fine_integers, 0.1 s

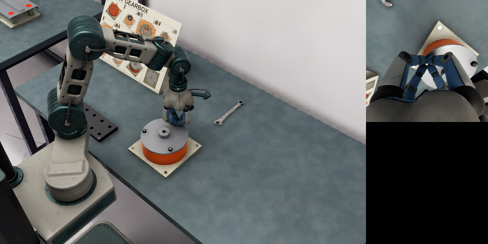R 475 -71 954, 0 0 -100, -98 20 0, 8, tips 0 -14 156, 13 0 156, 0 13 156, -13 0 156. Base. Camera -242 -740 1966, 52 46 -72, 67 -74 0
47523,-7140,95383,-19835,24362,18,824,0,-1421,15602,1276,0,15635,0,1303,15649,-1274,0,15641,0,0,0

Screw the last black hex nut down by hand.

47528,-7132,95176,-19082,24957,17,1046,0,-1621,15602,1476,0,15635,0,1503,15650,-1474,0,15641,7,1,-2
